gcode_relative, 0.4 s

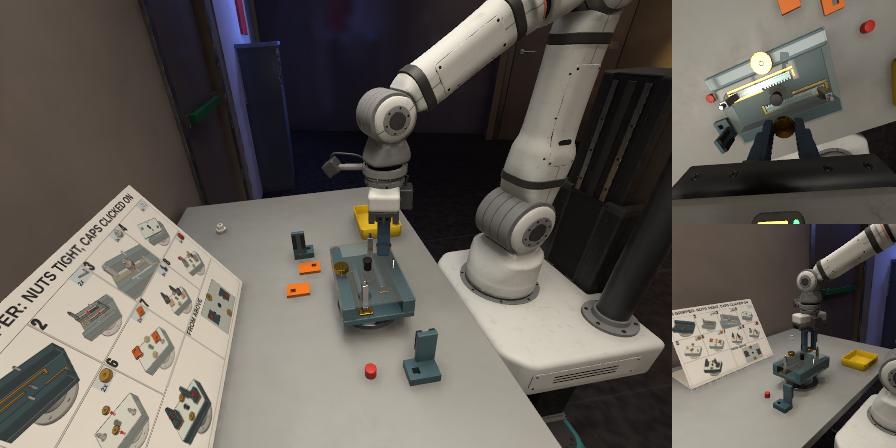R 348 50 148, 0 0 -100, -29 -96 0, 26. Base. Camera 481 508 474, -9 -86 -51, -99 14 -6

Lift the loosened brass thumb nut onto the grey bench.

G91 G1 X85.2 Y-0.9 Z-0.3 A-0.4 B0.1 C-47.7 S0.2
